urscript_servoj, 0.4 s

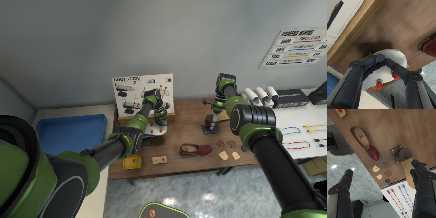R joints -9 62 13 6 -114 10, 674 -117 1089, 0 0 -100, 100 0 0, 126, tips 0 -75 146, 12 74 147, -12 74 147. L joints 3 33 46 31 -97 61, 624 198 962, 2 7 -100, -43 -90 -7, 4, tips 0 17 145, 12 -1 144, -12 -8 147. Torso joints 843. Base. Camera 109 20 1841, 58 17 -80, 28 -96 0
servoj([-0.1575, 1.0781, 0.2247, 0.1107, -1.9928, 0.1666]) # right
rq_move(0) # right
set_thumb([0.000, -0.075, 0.146]) # right
set_index([0.012, 0.074, 0.147]) # right
set_middle([-0.012, 0.074, 0.147]) # right
servoj([0.0475, 0.5797, 0.8038, 0.5491, -1.6971, 1.0680]) # left
rq_move(247) # left
set_thumb([0.000, 0.017, 0.145]) # left
set_index([0.012, -0.001, 0.144]) # left
set_middle([-0.012, -0.008, 0.147]) # left
set_torso([0.843])
set_base([0.000, 0.000, 0.0000])

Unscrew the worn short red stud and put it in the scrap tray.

servoj([-0.1581, 1.0457, 0.2930, 0.1123, -2.0276, 0.1717]) # right
servoj([0.0540, 0.3329, 1.1955, 0.5806, -1.1786, 2.0390]) # left
rq_move(255) # left
set_thumb([0.000, 0.005, 0.140]) # left
set_index([0.012, -0.002, 0.144]) # left
set_middle([-0.012, 0.003, 0.142]) # left
